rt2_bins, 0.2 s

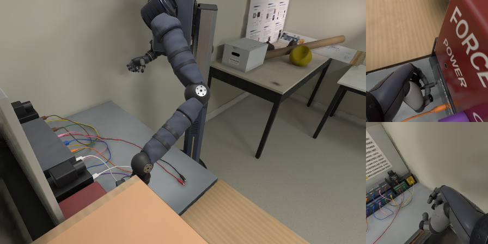R 281 -122 223, 3 85 -53, 100 -4 0, 15, tips 17 25 106, 18 68 107, 6 44 74, -10 40 66, -21 39 59. L 112 704 52, 64 9 -76, 69 -51 52, 1, tips 18 -34 106, 19 -56 108, 7 -44 67, -10 -42 60, -22 -40 54. Base. Camera -91 1106 786, 4 -81 -59, -99 -9 6

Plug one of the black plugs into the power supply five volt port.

0 128 128 128 128 128 128 216 128 128 128 128 128 128 128 128 128 128 128 128 128 128 128 129 129 128 128 128 128 255 128 128 128 128 128 128 128 128 128 128 128 128 128 128 128 128 128 128
